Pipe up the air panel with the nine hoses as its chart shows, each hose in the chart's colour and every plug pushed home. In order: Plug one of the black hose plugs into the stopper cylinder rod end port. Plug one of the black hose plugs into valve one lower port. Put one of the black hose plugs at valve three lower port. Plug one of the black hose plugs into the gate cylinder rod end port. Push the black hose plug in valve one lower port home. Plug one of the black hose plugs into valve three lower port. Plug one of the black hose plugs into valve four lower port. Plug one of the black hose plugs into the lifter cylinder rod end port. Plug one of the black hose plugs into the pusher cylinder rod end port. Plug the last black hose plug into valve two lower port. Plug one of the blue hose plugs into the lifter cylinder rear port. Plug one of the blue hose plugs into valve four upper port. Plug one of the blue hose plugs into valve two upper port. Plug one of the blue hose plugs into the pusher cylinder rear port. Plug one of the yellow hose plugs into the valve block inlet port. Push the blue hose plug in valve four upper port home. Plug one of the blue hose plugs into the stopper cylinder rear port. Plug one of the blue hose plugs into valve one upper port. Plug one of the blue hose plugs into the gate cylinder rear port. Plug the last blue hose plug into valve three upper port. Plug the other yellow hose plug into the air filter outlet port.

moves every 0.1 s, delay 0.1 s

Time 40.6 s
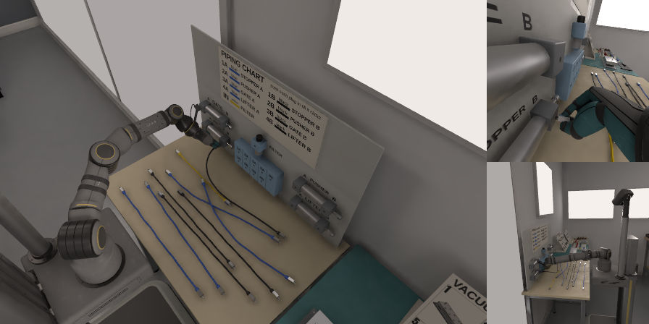C549 R474742490547581536560501420000t507532603i514548606m505538552e391696429

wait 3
R501500502
R500500501t508514495
R499501500
R499501500
R499501500
R499500499
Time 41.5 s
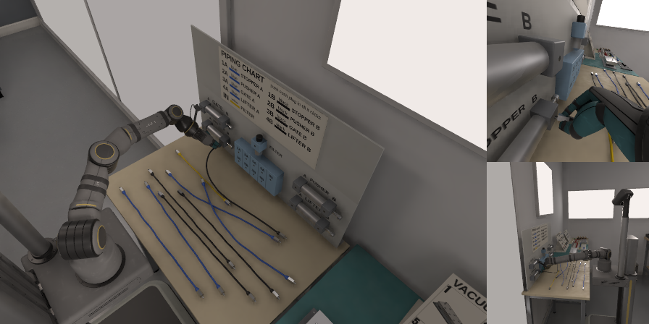C549 R474742489547581536560501420000t509532603i514548606m505538552e390696429

R499500499t504512496i501485494
Rt501504499i500495499
Rt499500500i500501500
Rt499499500i501501500
R500499499t500499499i501501499
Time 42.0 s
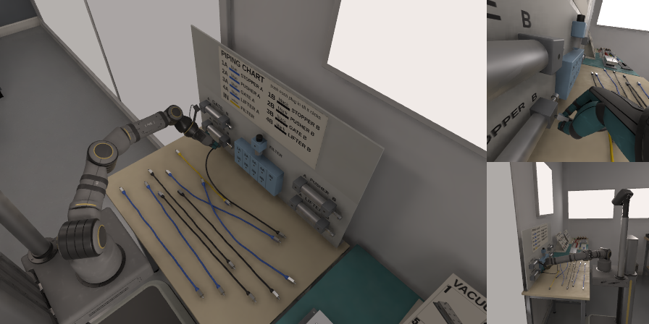C549 R474742489547581536561501421001t510530604i513549606m505538552e389695429

Rt500498499i501502499
Rt501496500i500505500m500500501
Rt502495501i499505500m500499505
Ri498503500m500498506
Rt502498501m500499506
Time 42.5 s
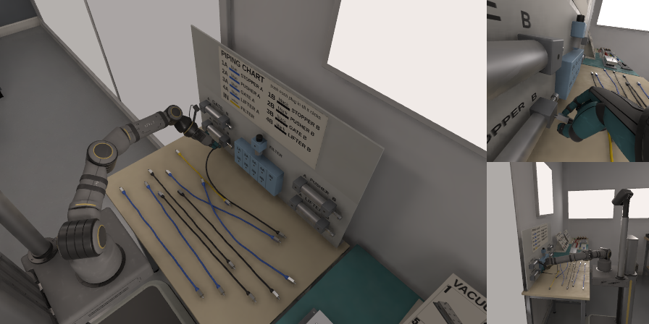C549 R473742489547581536561501421007t510526603i514555606m505538554e389695429

Ri499499500m500499504
Rm500499503
Rm500500502
Rm500500502
hold
Rm500501501
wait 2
Rt501498500i500501500m500500501
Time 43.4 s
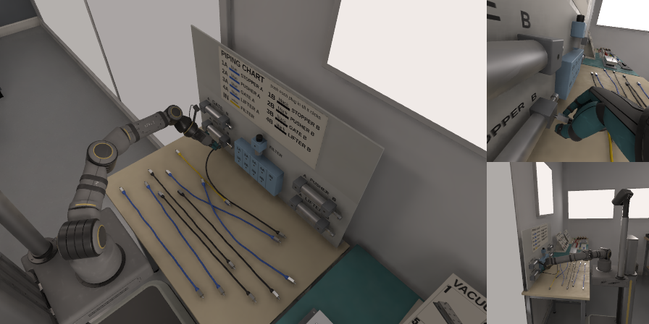C549 R473742489547581536561501421009t512524604i513555606m506537562e389695429

Rt500491501i500510501m499501510
Rt500480502i502522501m498509527
Rt500472500i502526500m497533540
Rt501473498i504524498m498550533
Ri504515497m500538517
Rt500491498i503507498m501524502
